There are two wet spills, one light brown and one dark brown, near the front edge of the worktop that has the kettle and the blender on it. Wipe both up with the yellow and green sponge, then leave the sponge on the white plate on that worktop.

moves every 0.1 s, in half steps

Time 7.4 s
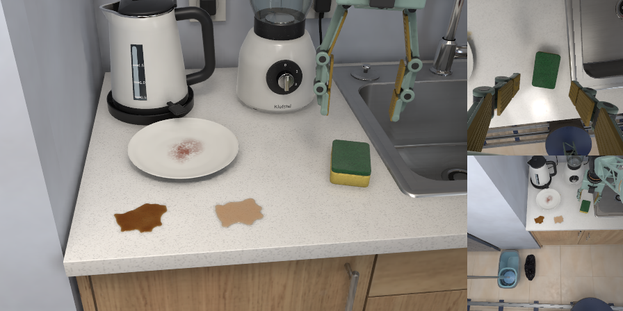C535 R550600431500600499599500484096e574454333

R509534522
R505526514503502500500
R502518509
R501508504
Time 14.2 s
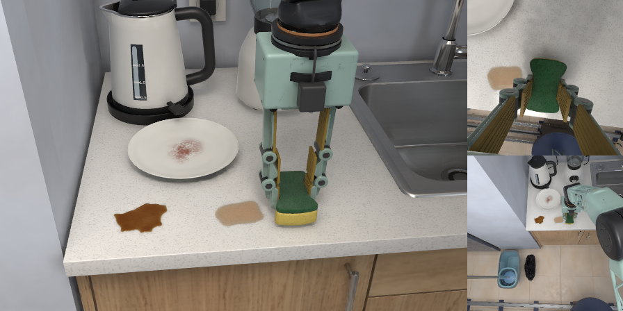C535 R522625406500600500599500512044e554457328

hold
R500500500
R500502500
R500508500
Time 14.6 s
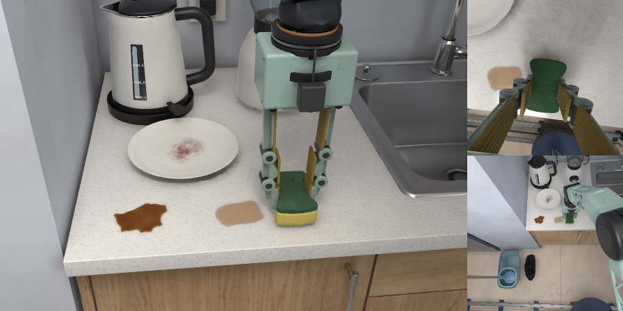C535 R522625405500600500599500512044e554457328

R500512500
R500512500
R500510500
R500508500
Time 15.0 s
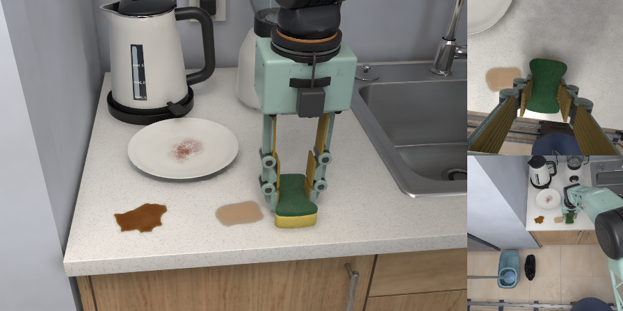C535 R522627406500600500599500512044e554458329

hold
R500502500
hold
hold
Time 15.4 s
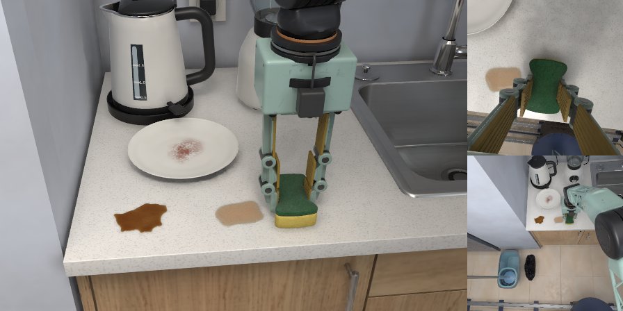C535 R522627406500600500599500512044e554458329

hold
R496504498
R492504497
R486504496
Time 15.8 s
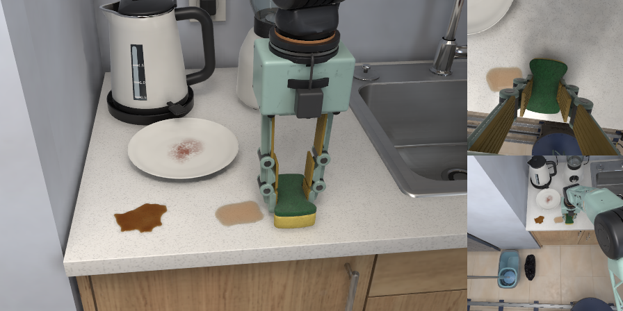C535 R521627405500600500599500512044e553458329

R480504496
R478504496
R479504495
R480504496
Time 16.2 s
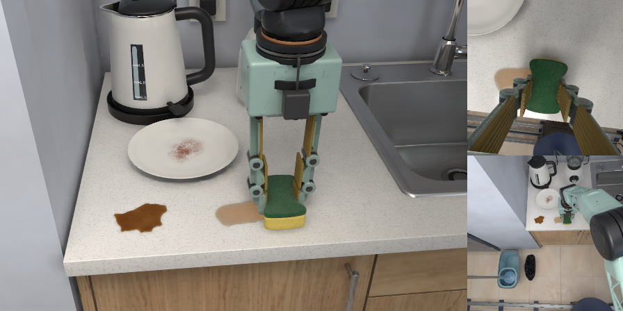C535 R517627404500600500599500512044e551459328

R480504496
R479504497
R478504496
R476504497
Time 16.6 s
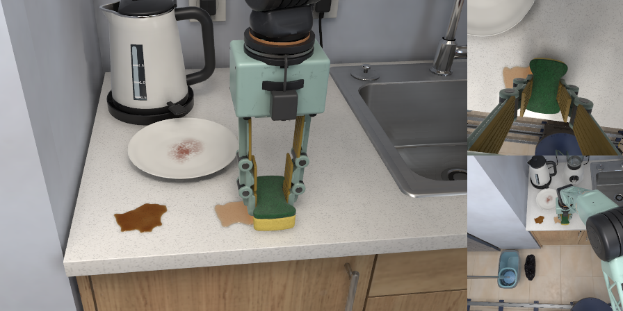C535 R513627404500600500599500512044e549460327

R479504497
R479506497
R479506497
R479504497
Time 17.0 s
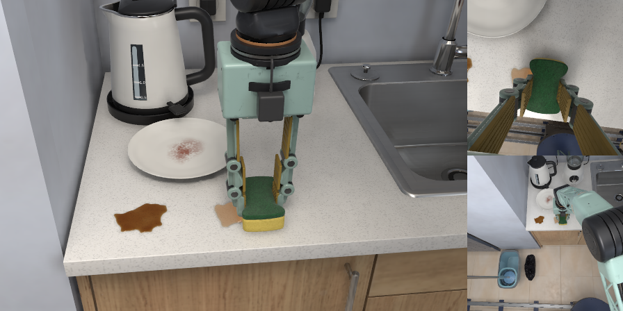C535 R509627403500600500599500512044e546461327

R479504497
R479504497
R477504499
R476504497
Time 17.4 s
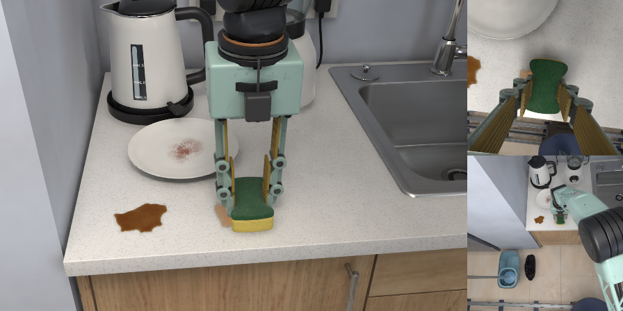C535 R505627403500600500599500512044e544461326

R478504496
R479504497
R479504497
R479504497
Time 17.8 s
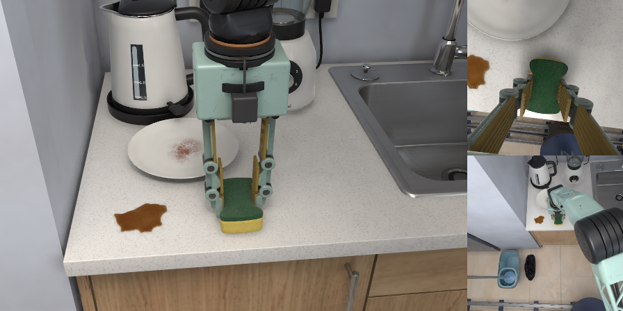C535 R501627402500600500599500512044e541462326

R477504499
R477504499
R477504499
R479504497
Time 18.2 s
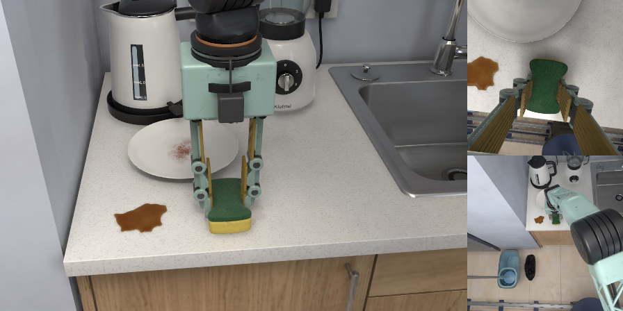C535 R496627402500600500599500512044e539464325

R479506497
R479504497
R479504497
R479506497
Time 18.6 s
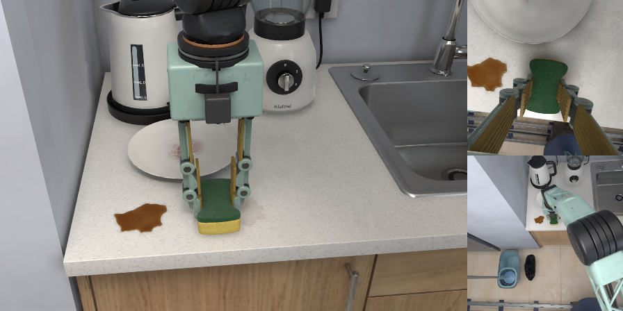C535 R492627402500600500599500512044e537465324

R479506497
R478504496
R476504497
R476506497
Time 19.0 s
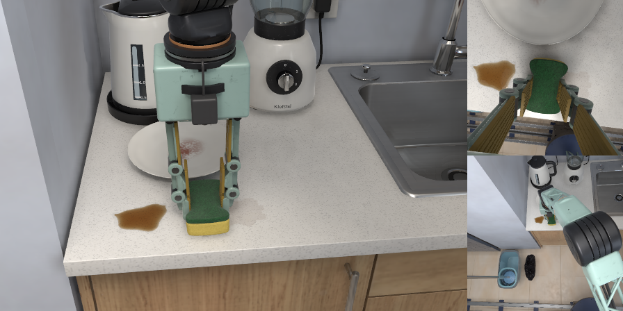C535 R488627401500600500599500512044e534466324

R479504497
R479504497
R479504497
R482504498
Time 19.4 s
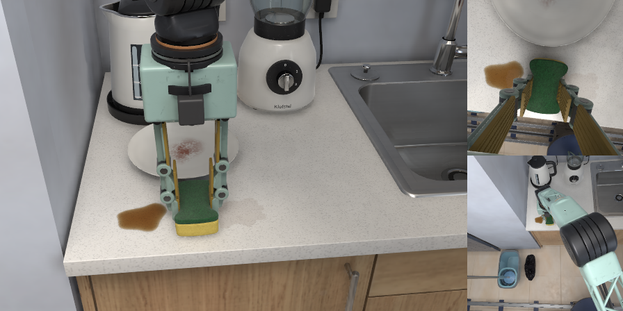C535 R484627401500600500599500512044e532467323

R486504499
hold
hold
R497504500
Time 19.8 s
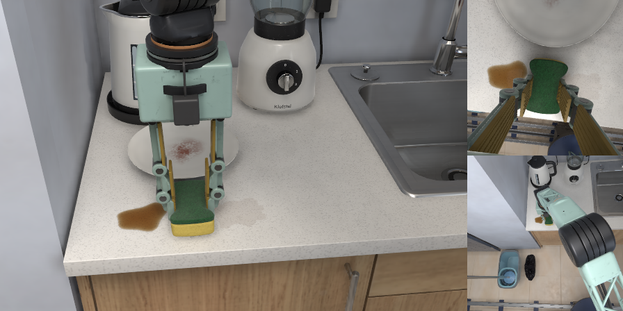C535 R483627400500600500599500512044e531468323

hold
hold
R494504500
R490504498
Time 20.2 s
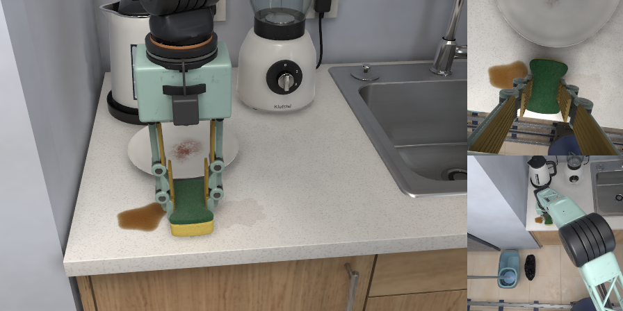C535 R483627400500600500599500512044e531468323

R485504498
R482504498
R479506497
R480506499
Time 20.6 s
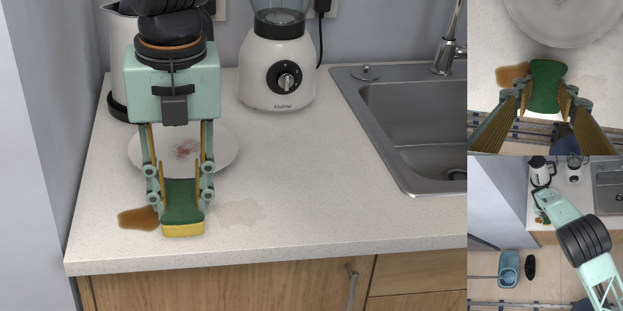C535 R479627400500600500599500512044e529469322

R480504499
R479504497
R479506497
R479506497
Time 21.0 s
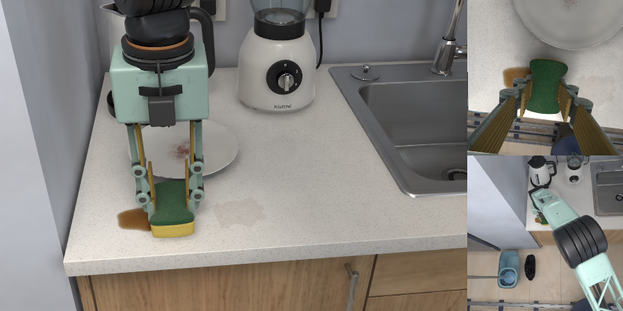C535 R475627400500600500599500512044e527470322

R479504497
R479504497
R479504497
R480504499
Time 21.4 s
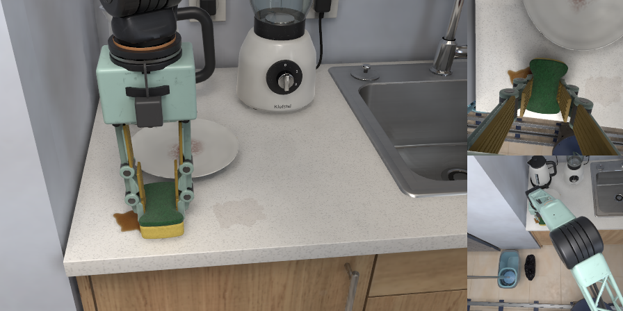C535 R472627399500600500599500512044e525471321

R479504500
R480504499
R479506497
R479504497
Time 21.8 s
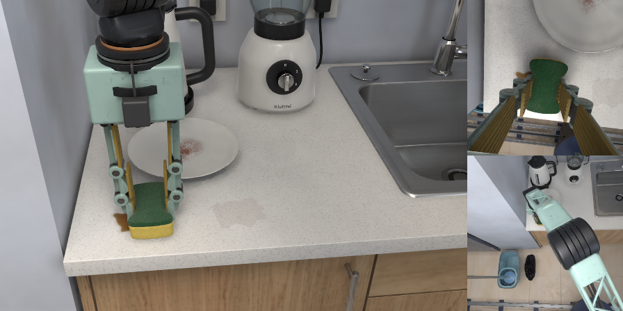C535 R468627399500600500599500512044e523473321

R479504497
R479506497
R479506497
R479506497
